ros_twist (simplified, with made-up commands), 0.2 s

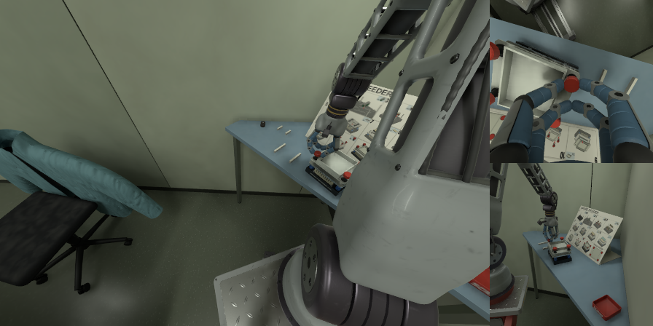R 662 -246 112, 0 0 -100, 76 65 0, 19, tips 19 -17 147, 18 19 147, -18 7 142, -18 -6 143. Base. Camera 307 166 527, 66 -21 -73, -30 -95 0

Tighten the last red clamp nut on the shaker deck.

twist: {linear: {x: -0.030, y: -0.014, z: -0.004}, angular: {x: 0.00, y: 0.00, z: -2.08}}
gripper: {position: 0.005}
thumb: {thumb_x: 0.000, thumb_y: 0.000, thumb_z: 0.000}
index: {index_x: 0.000, index_y: 0.000, index_z: 0.000}
middle: {middle_x: 0.000, middle_y: 0.000, middle_z: 0.000}
ring: {ring_x: 0.000, ring_y: 0.000, ring_z: 0.000}
cmd_vel: {linear: {x: 0.000, y: 0.000}, angular: {z: 0.00}}
